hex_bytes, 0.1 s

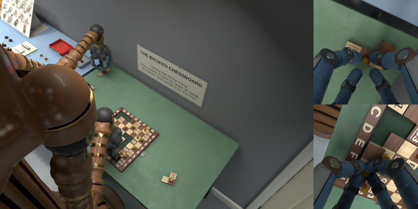R -198 1136 641, 0 100 0, 84 0 55, 7, tips 0 -14 178, 13 0 178, -1 13 178, -14 0 178. L -332 1146 1282, 0 100 0, -47 0 88, 26, tips 0 23 179, 23 0 179, 0 -23 179, -23 0 179. Base. Camera 1202, 2 77 64, 100 -3 0

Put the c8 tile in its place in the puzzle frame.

7FA804807800800800FFF8008008008008008008008008008008008007FC7FA7FA800800800DCD800800800800800800800800800800800800800800800
